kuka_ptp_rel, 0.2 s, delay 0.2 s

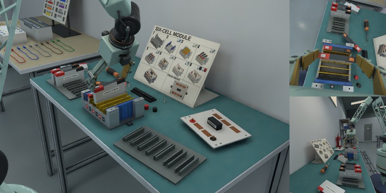R joints 78 19 126 51 39 -122, 319 -562 144, 51 -4 -86, 3 -100 6, 147. Torso joints 10. Camera -680 3 668, 71 -53 -46, -60 -80 0

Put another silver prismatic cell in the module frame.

PTP_REL {A1 0.03, A2 0.36, A3 0.18, A4 0.53, A5 -0.32, A6 -0.71}
GRIP(129.6)
